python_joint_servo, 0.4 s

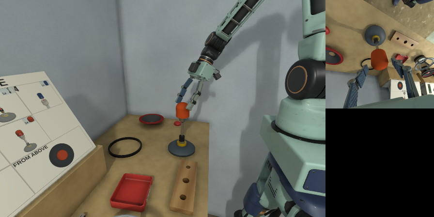R joints 83 14 43 129 32 40 -105, 394 -157 239, 39 31 -87, -62 79 0, 82. Torso joints 454. Base. Camera 315 494 455, 25 -90 -35, -97 -26 -1
arm.servo_j([1.443, 0.239, 0.743, 2.254, 0.566, 0.692, -1.824])
arm.gripper.move(0.082)
torso.move(0.454)
base.move(0.000, 0.000, 0.000)

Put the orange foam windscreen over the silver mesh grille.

arm.servo_j([1.531, 0.148, 0.694, 2.158, 0.547, 0.916, -1.857])
